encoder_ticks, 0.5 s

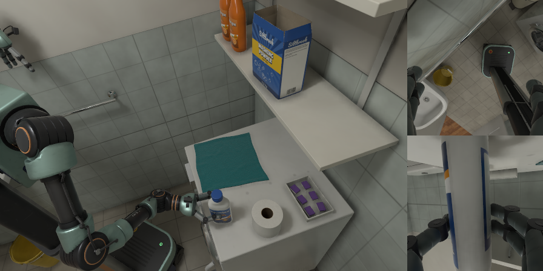R joints -36 21 96 -71 -68 29, 262 -565 99, 36 -92 -17, 93 37 0, 40, tips 0 -33 145, 12 24 147, -12 24 147. L joints 18 142 129 -37 77 -66, 313 326 547, 0 0 -100, 0 -100 0, 126, tips 0 75 145, 12 -74 147, -12 -74 147. Torso joints 884. Camera -61 -830 954, 54 42 -73, 47 -87 -16
1638,2286,3141,1236,1269,2379,40,0,-33,145,12,24,147,-12,24,147,2255,3663,3519,1627,2920,1293,126,0,75,145,12,-74,147,-12,-74,147,884

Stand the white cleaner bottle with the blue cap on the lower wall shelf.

1620,2322,3206,1287,1235,2336,24,0,-4,135,12,3,140,-12,3,140,2256,3659,3520,1624,2922,1296,126,0,75,145,12,-74,147,-12,-74,147,884
